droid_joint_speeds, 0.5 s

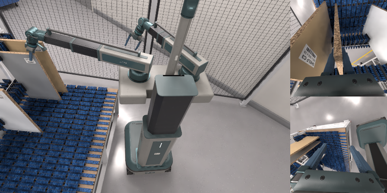R joints -33 46 74 22 -83 -123, 465 202 1085, -10 38 -92, -45 -84 -30, 80. L joints 69 160 159 -4 -68 10, 323 930 1083, 7 36 -93, -98 20 0, 19. Torso joints 815. Camera -801 306 2076, 60 -14 -79, -10 -99 10

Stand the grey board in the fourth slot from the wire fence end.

[0.00, 0.000, 0.000, 0.00, 0.00, 0.00, 0.00, 0.01, 0.034, 0.034, 0.02, -0.07, -0.01, 1.00, 0.000]
